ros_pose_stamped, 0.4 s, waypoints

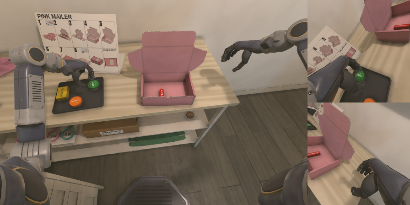R 598 -335 179, -1 21 -98, 89 45 9, 51, tips 15 14 124, 21 80 125, 4 80 125, -13 81 122, -28 83 109. L 551 309 119, 0 -1 -100, -89 46 0, 31, tips 15 -24 124, 24 -70 126, 6 -70 125, -10 -40 66, -21 -39 60. Base. Head 0 55. Camera 106 0 594, 57 0 -82, 0 -100 0
right_pose: {position: {x: 0.5985, y: -0.3352, z: 0.1793}, orientation: {x: -0.516, y: -0.850, z: -0.087, w: 0.058}}
right_gripper: {position: 0.0515}
right_thumb: {thumb_x: 0.0149, thumb_y: 0.0136, thumb_z: 0.1241}
right_index: {index_x: 0.0212, index_y: 0.0804, index_z: 0.1254}
right_middle: {middle_x: 0.0041, middle_y: 0.0798, middle_z: 0.1253}
right_ring: {ring_x: -0.0126, ring_y: 0.0813, ring_z: 0.1216}
right_little: {little_x: -0.0276, little_y: 0.0830, little_z: 0.1095}
left_pose: {position: {x: 0.5511, y: 0.3091, z: 0.1190}, orientation: {x: 0.519, y: -0.855, z: 0.002, w: 0.003}}
left_gripper: {position: 0.0311}
left_thumb: {thumb_x: 0.0153, thumb_y: -0.0237, thumb_z: 0.1244}
left_index: {index_x: 0.0237, index_y: -0.0699, index_z: 0.1258}
left_middle: {middle_x: 0.0065, middle_y: -0.0698, middle_z: 0.1252}
left_ring: {ring_x: -0.0098, ring_y: -0.0404, ring_z: 0.0659}
left_little: {little_x: -0.0212, little_y: -0.0393, little_z: 0.0596}
base: {forward: 0.0000, left: 0.0000, turn_left: 0.000}
head: {pan: 0.003, tilt: 0.966}

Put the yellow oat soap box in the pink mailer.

right_pose: {position: {x: 0.5985, y: -0.3353, z: 0.1792}, orientation: {x: -0.516, y: -0.850, z: -0.087, w: 0.058}}
right_gripper: {position: 0.0517}
right_thumb: {thumb_x: 0.0148, thumb_y: 0.0134, thumb_z: 0.1241}
right_index: {index_x: 0.0204, index_y: 0.0806, index_z: 0.1254}
right_middle: {middle_x: 0.0041, middle_y: 0.0791, middle_z: 0.1252}
right_ring: {ring_x: -0.0126, ring_y: 0.0815, ring_z: 0.1215}
right_little: {little_x: -0.0281, little_y: 0.0838, little_z: 0.1091}
left_pose: {position: {x: 0.5595, y: 0.3838, z: 0.1198}, orientation: {x: 0.691, y: -0.723, z: 0.000, w: -0.002}}
left_gripper: {position: 0.0318}
left_thumb: {thumb_x: 0.0154, thumb_y: -0.0238, thumb_z: 0.1244}
left_ring: {ring_x: -0.0098, ring_y: -0.0406, ring_z: 0.0660}
left_little: {little_x: -0.0209, little_y: -0.0393, little_z: 0.0596}
